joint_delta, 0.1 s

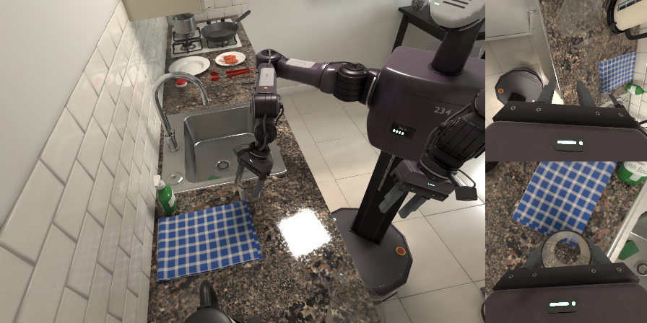R joints 95 92 -91 126 -73 -18 -47, 452 -394 1018, 47 -10 -88, -21 -98 0, 79. L joints 151 29 -117 127 -50 23 43, 414 20 1164, 33 -23 -91, 43 -82 37, 42. Torso joints 754. Camera 884 -22 1733, -53 -45 -72, -58 81 -9

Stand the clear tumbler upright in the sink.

R496599512523502520450490
